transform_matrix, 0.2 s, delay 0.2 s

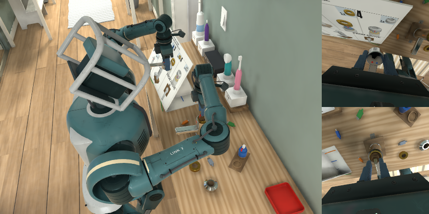R 394 144 178, 0 0 -100, 5 -100 0, 22. L 288 388 263, -1 0 -100, 6 -100 0, 44. Base. Camera 163 -657 1062, 5 70 -71, 98 -16 -9
right matrix: 0.999 0.049 -0.002 0.394 0.049 -0.999 -0.003 0.144 -0.002 0.003 -1.000 0.178; gripper: 0.022
left matrix: 0.998 0.057 -0.006 0.288 0.057 -0.998 0.003 0.388 -0.006 -0.003 -1.000 0.263; gripper: 0.044
base: 0.000 0.000 0.000

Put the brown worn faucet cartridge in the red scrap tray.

right matrix: 0.999 0.050 -0.002 0.394 0.050 -0.999 -0.002 0.143 -0.002 0.002 -1.000 0.164
left matrix: 0.998 0.057 -0.006 0.288 0.057 -0.998 0.003 0.388 -0.006 -0.003 -1.000 0.264; gripper: 0.034
